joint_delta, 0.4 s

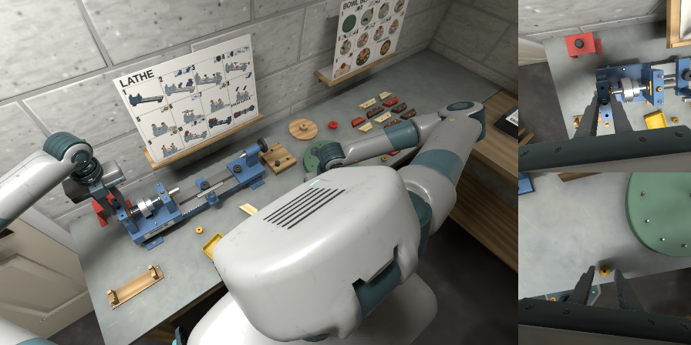R joints 66 80 -101 138 -120 71 -97, 332 -392 40, 0 0 -100, -34 -94 0, 42. L joints 89 42 -89 106 89 -90 65, 589 208 211, 0 0 -100, 1 -100 0, 24. Torso joints 812. Base. Camera 49 83 926, 47 -34 -82, -57 -82 1

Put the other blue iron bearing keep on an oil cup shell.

R493499497499490493503505 L494499498496494505497476 B500500500
